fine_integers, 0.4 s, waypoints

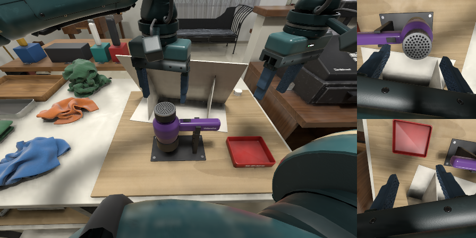R 288 -346 264, 0 0 -100, -1 100 0, 64. L 385 -108 253, 0 0 -100, 59 81 0, 84. Base. Camera 105 -31 451, 66 -27 -70, -38 -93 0
28806,-34631,26444,-139,31406,2,6369,38515,-10819,25261,-9708,-29877,-79,8397,0,0,0

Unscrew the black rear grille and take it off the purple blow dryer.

28811,-34626,26327,1,31413,16,6369,38516,-10826,24678,-10232,-29695,-88,8697,-74,11,0
